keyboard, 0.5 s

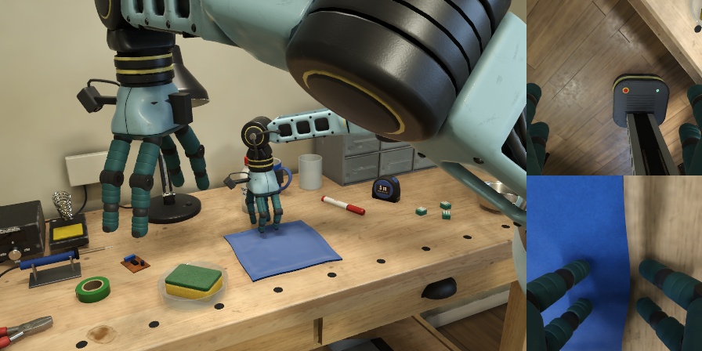R -14 499 1014, 3 100 -5, -35 6 93, 38, tips 19 -27 131, 19 27 131, -19 27 131, -19 -27 131. L -126 209 493, 0 100 0, 38 0 93, 112, tips 19 66 131, 19 -66 131, -19 -66 131, -19 66 131. Camera 524, -1 35 94, 100 3 0

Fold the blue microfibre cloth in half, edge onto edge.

R> f2 s1 x1
